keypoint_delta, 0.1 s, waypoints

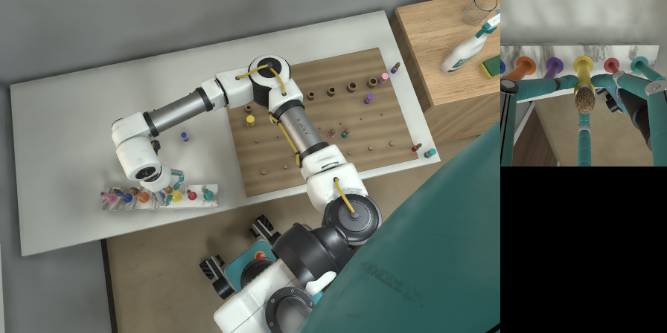R -242 1084 214, 3 100 -4, 88 -4 -47, 18, tips 0 -14 198, 13 9 198, -14 9 198. Base. Camera 1212, 0 97 26, 100 0 0

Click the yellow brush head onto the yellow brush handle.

R500507500514499493487501507t499512496i477490491m526487489 B500500500
